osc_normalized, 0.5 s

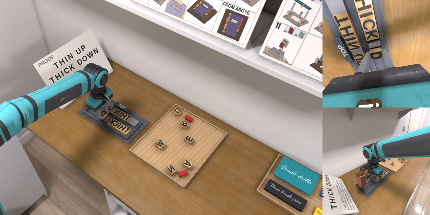R 679 -12 48, 0 -1 -100, -100 8 0, 33. Base. Camera 13 -717 1137, 57 34 -75, 52 -85 1

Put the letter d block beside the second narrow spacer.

[-0.003, -0.003, -0.027, 0.000, 0.000, 0.000, 0.48, 0.000, 0.000, 0.000]
